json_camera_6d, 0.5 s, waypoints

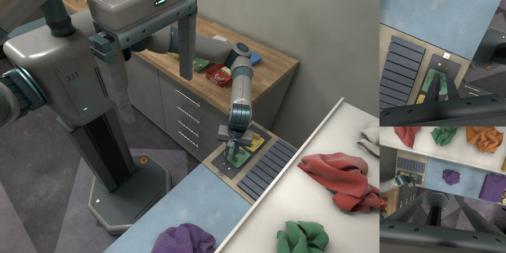R -52 -59 389, 0 63 77, -65 59 -48, 128. L 174 125 988, 0 63 78, -97 -19 16, 19. Base. Camera 914, 0 -63 -77
{"right": {"position": [-0.052, -0.059, 0.389], "rotation": [0.759, 0.504, -0.411, -0.651, 0.587, -0.481], "gripper": 0.128}, "left": {"position": [0.174, 0.125, 0.988], "rotation": [-0.245, 0.752, -0.612, -0.970, -0.187, 0.158], "gripper": 0.019}, "base": [0.000, 0.000, 0.000]}

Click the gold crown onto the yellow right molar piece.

{"right": {"position": [-0.051, -0.059, 0.389], "rotation": [0.759, 0.504, -0.412, -0.651, 0.587, -0.481], "gripper": 0.128}, "left": {"position": [0.155, 0.146, 1.002], "rotation": [-0.497, 0.674, -0.547, -0.868, -0.384, 0.317], "gripper": 0.019}, "base": [0.000, 0.000, 0.000]}
